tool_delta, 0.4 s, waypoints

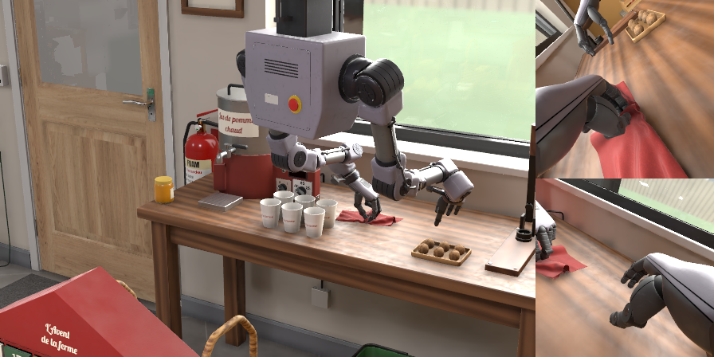R 559 983 2517, -21 94 28, 31 -20 93, 58, tips 15 10 125, 24 83 125, 5 83 125, -14 83 121, -36 84 109. L 335 1036 2640, 2 100 1, -92 1 40, 0, tips 17 -47 118, 22 -61 124, 5 -58 122, -12 -41 58, -27 -38 54. Base. Camera 1850, 0 32 95, 100 1 0

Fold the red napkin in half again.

R500500500500500500499t500500500i500500500m500500500r500500500l499501500 L501507503500500500500t502481491i499518494m500513495r500499498l500499497 B500500500
